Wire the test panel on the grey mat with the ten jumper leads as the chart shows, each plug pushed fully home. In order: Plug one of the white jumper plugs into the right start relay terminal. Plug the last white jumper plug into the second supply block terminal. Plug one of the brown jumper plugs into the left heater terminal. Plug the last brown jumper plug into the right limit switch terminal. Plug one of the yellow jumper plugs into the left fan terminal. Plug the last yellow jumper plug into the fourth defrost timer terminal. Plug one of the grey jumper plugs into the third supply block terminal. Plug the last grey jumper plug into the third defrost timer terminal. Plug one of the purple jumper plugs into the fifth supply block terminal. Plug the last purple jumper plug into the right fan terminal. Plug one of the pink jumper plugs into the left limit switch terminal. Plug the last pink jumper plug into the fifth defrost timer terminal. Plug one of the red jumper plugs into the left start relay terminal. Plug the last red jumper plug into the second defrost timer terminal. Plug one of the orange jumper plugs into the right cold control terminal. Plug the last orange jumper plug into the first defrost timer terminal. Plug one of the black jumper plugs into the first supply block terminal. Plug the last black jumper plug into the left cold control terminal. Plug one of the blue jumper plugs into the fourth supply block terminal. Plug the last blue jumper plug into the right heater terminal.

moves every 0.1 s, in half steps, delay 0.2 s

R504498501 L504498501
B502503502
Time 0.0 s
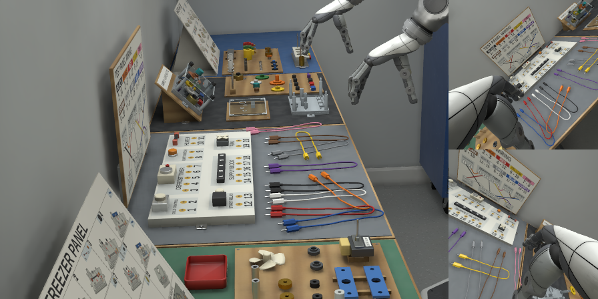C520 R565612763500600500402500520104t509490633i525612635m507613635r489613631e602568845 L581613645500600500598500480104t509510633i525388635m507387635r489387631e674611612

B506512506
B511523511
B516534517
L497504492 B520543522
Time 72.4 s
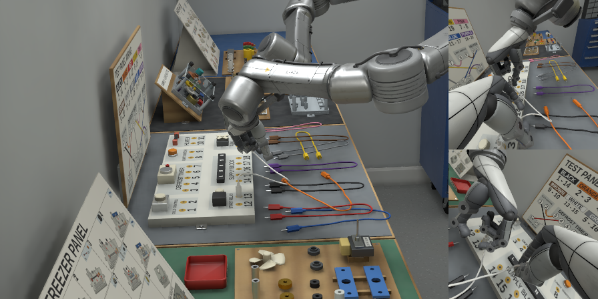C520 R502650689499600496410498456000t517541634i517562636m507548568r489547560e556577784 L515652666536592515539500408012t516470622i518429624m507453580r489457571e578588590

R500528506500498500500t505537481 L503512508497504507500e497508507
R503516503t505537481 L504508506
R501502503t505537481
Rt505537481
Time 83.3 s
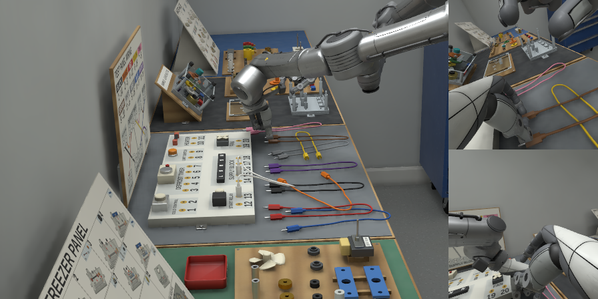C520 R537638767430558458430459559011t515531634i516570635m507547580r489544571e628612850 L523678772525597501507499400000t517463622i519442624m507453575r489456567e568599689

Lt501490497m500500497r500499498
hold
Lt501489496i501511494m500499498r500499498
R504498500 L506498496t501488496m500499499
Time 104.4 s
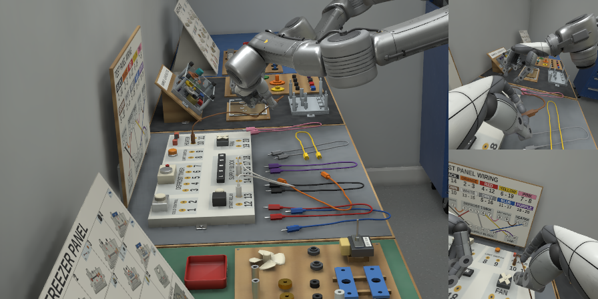C520 R504637758468588465406472516011t515531634i516570635m507547580r489543571e599590845 L522640729554578532552500414000t518459623i519438624m507451568r489454560e560585622

R596502513474510518500e598548523 L506530579526474467500t501486494i502512494
R560518495480508512500 L511528566523478473500t501484493i503514493
R527524485487506506500 L511522545518484481500t501482492i503516492
R507516488 L506510517509490493500t501480490i502518490
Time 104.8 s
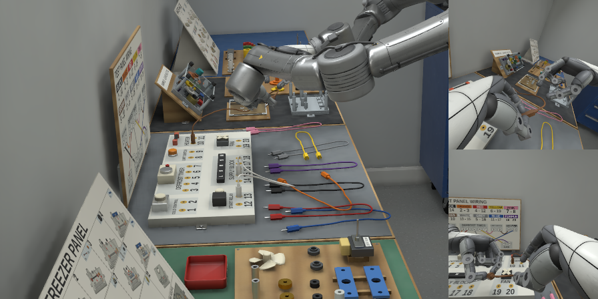C520 R529633764450571450414463534011t515531634i516570635m507547580r489543571e623599854 L522644747562558553565500424000t518459623i519438624m507451567r489454560e560596634

L504502501503496499500t501484493i498513493
Lt501490495i497508496r500499499
Lt501489495
Lt501489495i501508496
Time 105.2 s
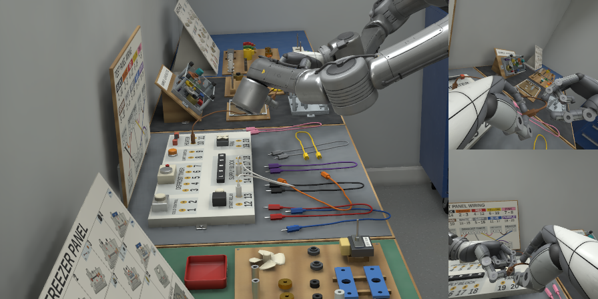C520 R532637762447566448416463538011t515531634i516570635m507547580r489543571e627606853 L523647754563548562570500429000t518459623i521439624m507451567r489454560e562603637

Lt501489495r500501500
L501498496t501489495
R501500496 Lt501489495
Lt501489495
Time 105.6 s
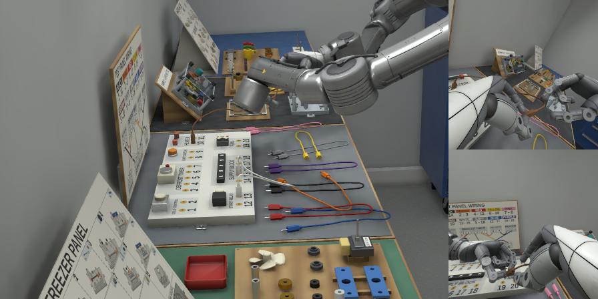C520 R532637763447566447415463538011t515531634i516570635m507547580r489543571e627606853 L524647754563548562570500429000t518459623i519439624m507451567r489453560e562603637

Lt501489495
Lt501489495
Lt501489495
Lt501489495
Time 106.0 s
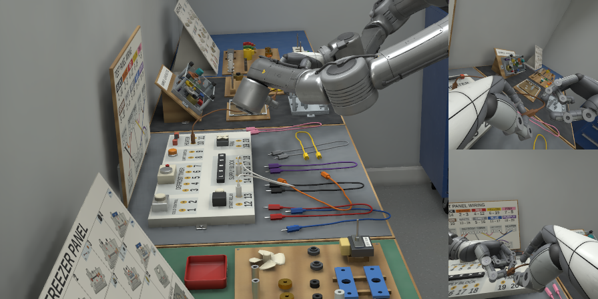C520 R532637762447566447415463538011t515531634i516570635m507547580r489543571e627606853 L523647754563548562570500429000t518459623i519439624m507451567r489454560e562603637

Lt501489495
Lt501489495
Lt501489495
R500500496499498502500 Lt501489495
R489506489501494503500 Lt501489495
R481514482501490503500 Lt501489495
R479520477 Lt501489495
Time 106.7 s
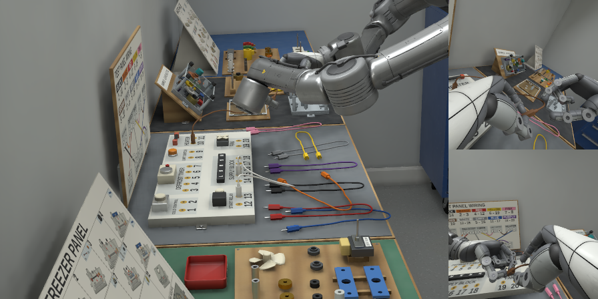C520 R532637762447566447415462538011t515531634i516570635m507547580r489543571e627606853 L523647754563548562570500429000t518459623i519439624m507451567r489454560e562603637

R483522478 Lt501489495
R489516483 Lt501489495
R494510489 L503496497t501489495
Lt501489495
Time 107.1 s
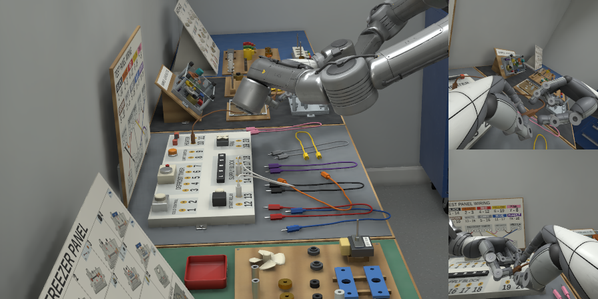C520 R527641758449566445414461534011t515531634i516570635m507547580r489543571e624611849 L523647754563548562570500429000t518459623i519439624m507451567r489454560e562603637

Rm499500501 Lt501489495
Lt501489495
Lt501489495
Lt501489495
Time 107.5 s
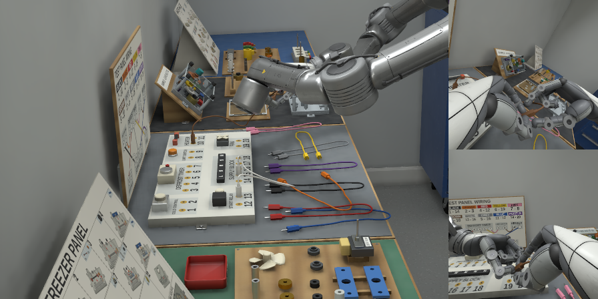C520 R526643757449566445414461534011t515531634i516570635m507547580r489543571e623613848 L523647754563548562570500429000t518459623i519439624m507451567r489454560e562603637

Rt500502500i500499500 Lt501489495
Rt501505500i500496500 Lt501489495
Lt501489495
Rt501504500i500496500 Lt501489495
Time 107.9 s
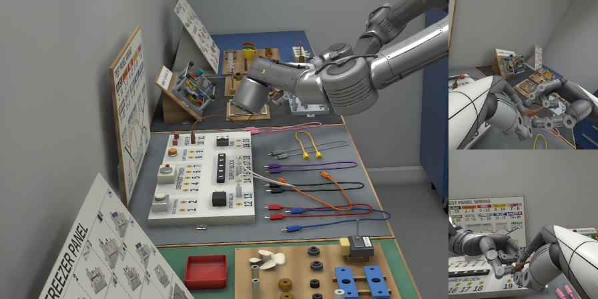C520 R526643757449566445414461534011t515531634i516570635m506547580r489543571e623613848 L523647754563548562570500429000t518459623i519439624m507451567r489454560e562603637

Rt501504500i501496500 Lt501489495
Rt501504500i501495500 Lt501489495
Rt500499500i500495500 Lt500489495
Ri500495500 Lt500489495
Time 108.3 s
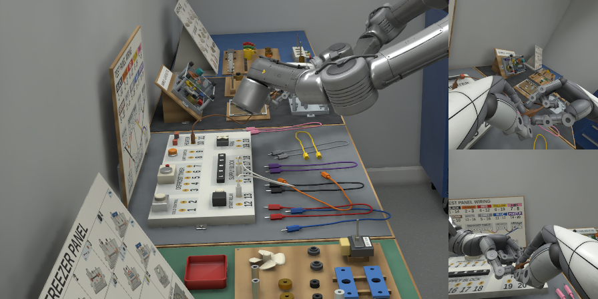C520 R526643757449566445414461534003t516537634i517566636m506547580r489543571e623613848 L523647754563548562570500429000t518459623i519439624m507451567r489454560e562603637

Ri501494500 Lt500489495
Ri501494500 Lt501488494i502509496
R501500496t502517495i503483494m501500498r500500498 Lt501485493i502511495
Rt504531488i506470485m501500496r500500497 Lt501483492i502513493
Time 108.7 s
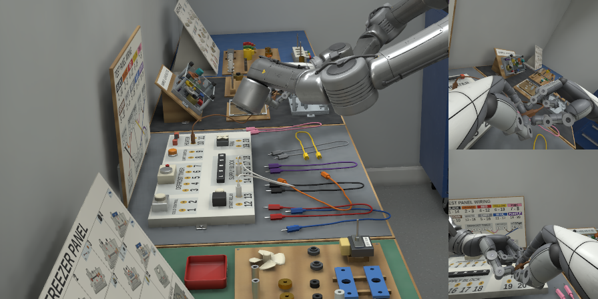C520 R526643757448566445414461534003t516535635i517562637m506547580r489543571e623613848 L523647754563548562570500429000t518460623i519439624m507451567r489454560e562603637

Rt505540481i508461477r500500497 Lt502481491i503515492
Rt505539482i508462478m500500497r500500497 Lt502479490i504517491
Rt505538481m500500497r500500497 Lt502478488i503519489
Rt505538481m500500497r500500497 Lt502478488
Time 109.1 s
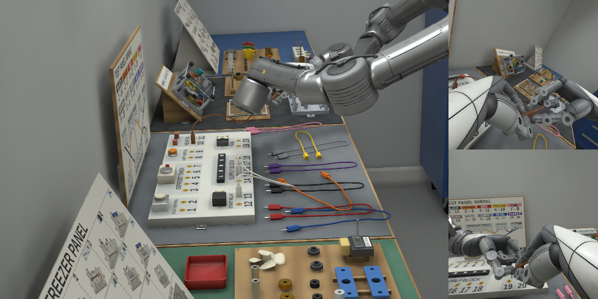C520 R526643757448566445414461534000t516538634i517560636m507547577r489543569e623613848 L523647754563548562570500429000t518459623i520439624m507451567r489454560e562603637

Rt505538481m500500497r500501497 Lt502478488
Rt505538481m500500497r500501497 Lt502478488
Rt505538481m500500497r500501497 Lt502478489
Rt505538481m500500497r500501497 Lt502478489
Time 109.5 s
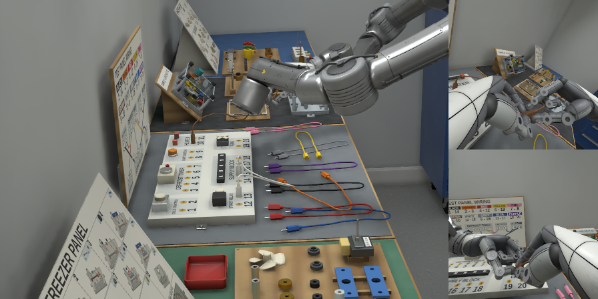C520 R526643757448566445414461534000t517539634i517560636m507547573r489544565e623613848 L523647754563548562570500429000t518459623i520439624m507451567r489454560e562603637

Rt505538481m500501497 Lt501484493i502513493
Rt505538481r500501499 Lt500495498i500504498
Rt505538481m500501498r500502499 Lt500501500i500499500
Rt505538481
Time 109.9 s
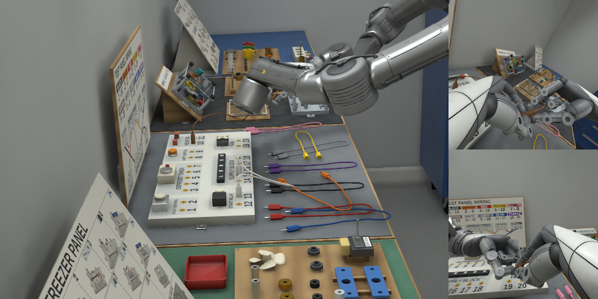C520 R526643757448566445414461534000t517539634i517560636m507548569r489545561e623613848 L523647754563548562570500429000t518459623i520439624m507451567r489454560e562603637

Rt505538481 Lt500501500i500499500
Rt505538481 Li500499500
Rt505538481 Lt500503500i500496500
Rt505538481 Lt499508499i500491500m500501504r500501504
Rt505538481 Lt499509499i499488500m500501506r500503507
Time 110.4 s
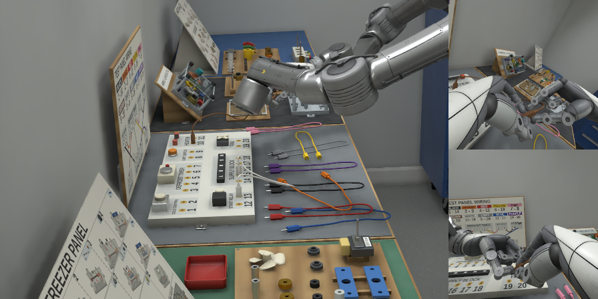C520 R526643757448566445414461534000t517539634i517560636m507549567r489547560e623613848 L523647754563548562570500429001t518461623i519438624m507451567r489454560e562603637

Rt505538481 Lt499505500i498490500m500500506r500502508
Rt505538481 Li499498500m499500507r500501506
Rt505538481 Li500503500m499500506r500500504
Rt505538481 Lm500501505
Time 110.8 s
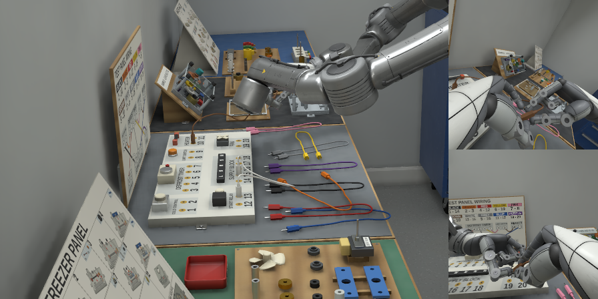C520 R526643757449566445414461534000t517539634i517560636m507549567r489547560e623613848 L523647754563548562570500429014t516470622i518426623m507452573r489456566e562603637

Rt505538481 Li500502500m500500502r500500502
Rt505538481 L500498496m500500501
R504496500t505538481 L495496490
R506490502t505538481e495484507 L488490482
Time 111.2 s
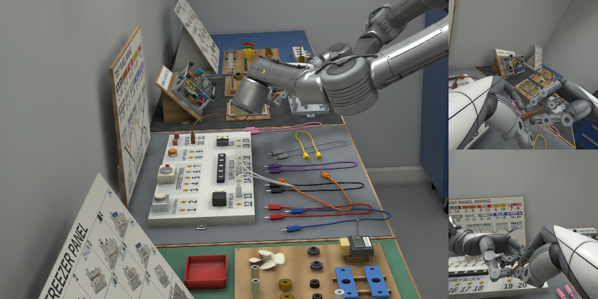C520 R526643757449566445414461534000t517539634i517560636m507549567r489547560e623613848 L523647754563548562570500429013t516470623i518429623m507453580r489456571e562603637

R505472508505496498500t505538481 L472484468
R496454509511494494500t505538481 L463480458
R462448498520492486500t505538481 L469478452498508506500
R425452482528488483500t505538481 L480474452496516511500
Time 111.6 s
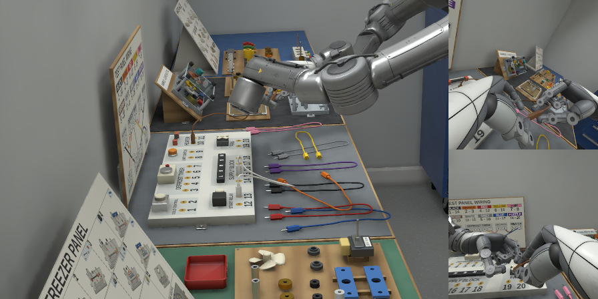C520 R527640758449567445414461532000t517539634i517560636m507549567r489547560e622609850 L520645750562548562570500429013t516470623i518429624m507453580r489456571e562603636

R401470468531488480500t505538481e375416463 L488470442495526518500
R391490460532488478500t505538481 L498466433493534523500
R391506456533490476500t505538481 L511464427496540528500e490464488
R394516453535492477500t505538481 L521462424499542532500
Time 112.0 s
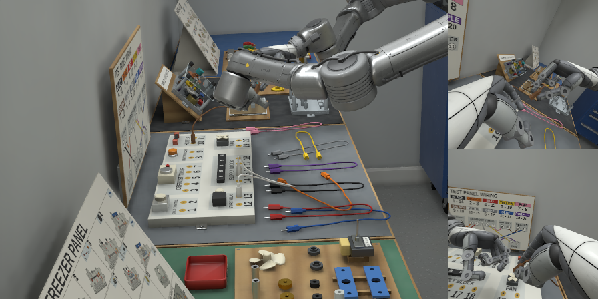C520 R513633756462581455407467519000t517539634i517560636m507549567r489547560e603592847 L514640739565554553562503421013t516470623i518429624m507453580r489456571e561599634

R396524452535494477500t505538481 L524464421501542530500
R398534452533494476500t505538481e392460379 L528470421506544530500
R402548454532496478500t505538481e406472370 L531478424509544527500
R410558457531498480500t505538481 L532484427511544526500
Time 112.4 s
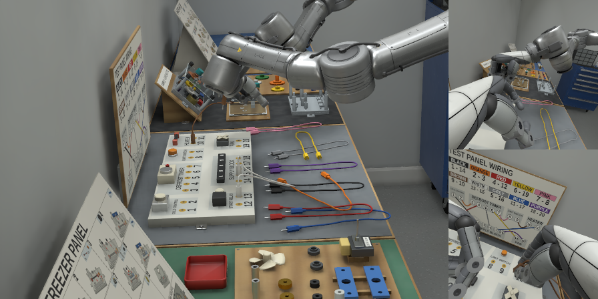C520 R489638747481595474402482506000t517539634i517560636m507549567r489547560e578581829 L517634722563570533535513407013t516470623i518429624m507453580r489456571e560593627

R432562465528498483500t505538481 L529494436511538521500
R455558476520500488500t505538481 L523504451511530515500
R477552487510502495500t505538481 L518514470507520509500
R493540495t505538481 L511518487503510503500
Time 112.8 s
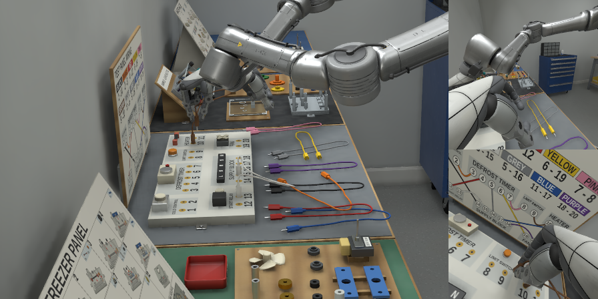C520 R471650739498600495400498500000t517539634i517560636m507549567r489547560e561578802 L523631706556580521502524403013t516470623i518429624m507453580r489456571e562592620

R502522501501500503500t505538481 L508512497
R504508501t505538481 L506502500500502500500
Rt505538481 L504498501
Rt505538481
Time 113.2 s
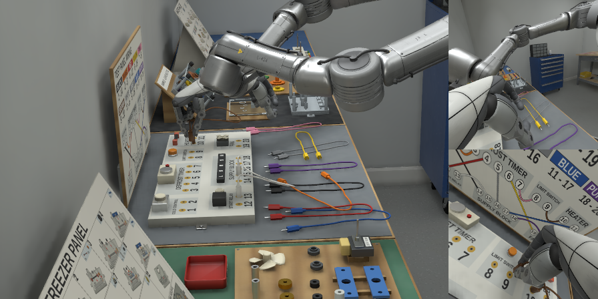C520 R467659737500600500400500500000t517539634i517560636m507549567r489547560e559583793 L525635702555582519492528404013t516470623i518429624m507453580r489456571e564595619

Rt505538481
Rt505538481
R503498503t505538481 L504498501
Rt505538481
